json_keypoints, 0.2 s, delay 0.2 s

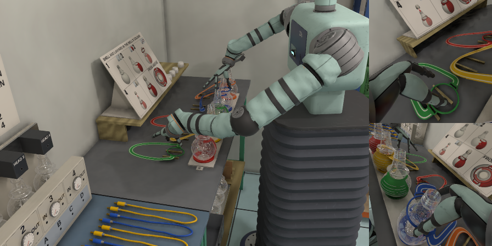R 283 -455 917, -14 34 -93, 96 29 -3, 81, tips 10 2 106, 23 81 107, 4 132 82. L 512 -58 856, -22 -34 -91, -84 54 1, 79, tips 17 -10 107, 22 -74 108, 4 -129 85. Base. Camera 419 1180 1596, 3 -88 -47, -100 -1 -5
{"right": {"points": [299.4, -496.2, 1028.8, 235.0, -469.7, 918.9, 331.2, -440.2, 915.7], "thumb": [10.5, 1.7, 106.0], "index": [22.7, 81.0, 106.7], "middle": [3.6, 131.9, 82.1]}, "left": {"points": [538.9, -17.7, 965.9, 470.3, -31.6, 856.6, 553.8, -84.8, 855.7], "thumb": [16.7, -9.9, 107.3], "index": [21.9, -74.0, 108.2], "middle": [3.5, -129.2, 85.5]}, "base": [0.0, 0.0, 0.000]}

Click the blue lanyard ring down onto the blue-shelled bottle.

{"right": {"points": [299.1, -496.1, 1020.6, 236.2, -469.4, 910.5, 329.5, -440.8, 907.4], "thumb": [11.9, 11.2, 107.4], "index": [21.1, 76.8, 107.8], "middle": [3.4, 132.0, 82.3]}, "left": {"points": [538.9, -17.8, 965.9, 470.4, -31.7, 856.6, 553.6, -84.8, 855.8], "thumb": [17.1, -10.2, 107.1], "index": [21.9, -73.8, 108.2]}, "base": [0.0, 0.1, 0.000]}
